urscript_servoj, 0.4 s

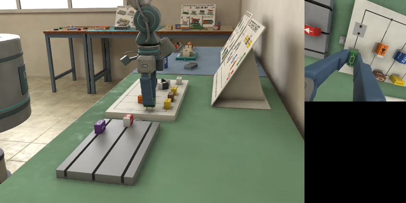R joints 24 54 102 2 24 7, 530 -217 51, 1 1 -100, 54 84 2, 17. Torso joints 280. Base. Camera 221 -1076 356, 33 89 -32, 94 -35 -2
servoj([0.4183, 0.9495, 1.7754, 0.0422, 0.4106, 0.1135])
rq_move(208)
set_torso([0.280])
set_base([0.000, 0.000, 0.0000])

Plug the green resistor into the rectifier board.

servoj([0.4177, 0.9852, 1.7589, 0.0433, 0.3913, 0.1127])
rq_move(255)
set_base([0.000, 0.000, -0.0001])
